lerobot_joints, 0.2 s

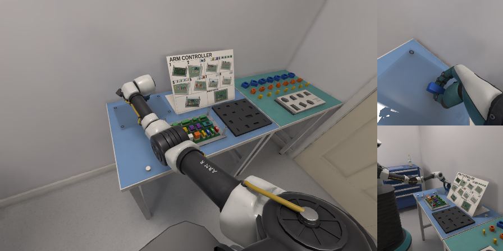R joints 68 0 38 -7 -60 10, 762 -244 33, 0 -1 -100, 99 -15 0, 16, tips 15 29 124, 25 59 126, 8 60 125, -10 40 59, -21 41 54. Torso joints 221. Base. Head -36 40. Camera 137 -53 574, 51 -45 -73, -58 -81 9
{"j1.pos": 67.6, "j2.pos": -0.3, "j3.pos": 37.9, "j4.pos": -6.9, "j5.pos": -60.0, "j6.pos": 10.4, "grip.pos": 16, "thumb_x.pos": 14.7, "thumb_y.pos": 28.9, "thumb_z.pos": 124.1, "index_x.pos": 24.8, "index_y.pos": 58.8, "index_z.pos": 125.7, "middle_x.pos": 7.8, "middle_y.pos": 60.1, "middle_z.pos": 124.9, "ring_x.pos": -10.0, "ring_y.pos": 40.5, "ring_z.pos": 58.8, "little_x.pos": -21.4, "little_y.pos": 40.6, "little_z.pos": 53.5, "t1.pos": 220.7, "forward.pos": 0.0, "left.pos": 0.0, "turn_left.pos": 0.0, "pan.pos": -35.9, "tilt.pos": 39.9}

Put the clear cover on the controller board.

{"j1.pos": 67.4, "j2.pos": -0.4, "j3.pos": 40.0, "j4.pos": -6.9, "j5.pos": -61.9, "j6.pos": 10.2, "grip.pos": 1, "thumb_x.pos": 20.0, "thumb_y.pos": 65.2, "thumb_z.pos": 107.2, "index_x.pos": 19.8, "index_y.pos": 38.6, "index_z.pos": 116.5, "middle_x.pos": 5.2, "middle_y.pos": 42.0, "middle_z.pos": 115.6, "ring_x.pos": -9.5, "ring_y.pos": 41.3, "ring_z.pos": 57.2, "little_x.pos": -21.4, "little_y.pos": 41.6, "little_z.pos": 51.5, "t1.pos": 220.8, "forward.pos": 0.2, "left.pos": 0.1, "turn_left.pos": 0.0, "pan.pos": -35.9, "tilt.pos": 39.9}
